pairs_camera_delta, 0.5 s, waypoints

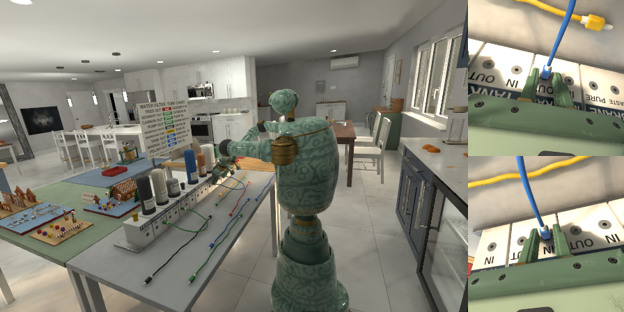R -73 148 1657, -36 82 45, -43 28 -86, 24. L -135 181 1530, -38 81 45, -42 28 -86, 24. Base. Camera 654, -8 -96 -27

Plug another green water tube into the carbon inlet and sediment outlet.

R: position x=+44 y=-68 z=+12 rotation rx=+2.1 ry=+22.2 rz=+6.2 | L: position x=+3 y=-37 z=-78 rotation rx=-1.4 ry=-22.5 rz=-6.1 | base forward=+0 left=+0 turn_left=+0.0
